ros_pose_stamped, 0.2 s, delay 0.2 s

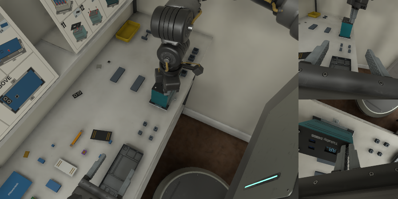R 402 -173 967, 0 -1 -100, -65 76 -1, 5. L 382 135 983, 12 -98 -14, -99 -12 0, 84. Base. Camera 239 205 1585, 27 -43 -86, -83 -56 2
right_pose: {position: {x: 0.4019, y: -0.1731, z: 0.9670}, orientation: {x: 0.346, y: -0.938, z: 0.006, w: 0.002}}
right_gripper: {position: 0.0052}
left_pose: {position: {x: 0.3816, y: 0.1351, z: 0.9831}, orientation: {x: 0.564, y: -0.500, z: 0.490, w: 0.438}}
left_gripper: {position: 0.0838}
base: {forward: 0.0000, left: 0.0000, turn_left: 0.000}

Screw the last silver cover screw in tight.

right_pose: {position: {x: 0.4020, y: -0.1730, z: 0.9669}, orientation: {x: 0.316, y: -0.949, z: 0.006, w: 0.002}}
right_gripper: {position: 0.0192}
base: {forward: -0.0001, left: 0.0000, turn_left: 0.000}
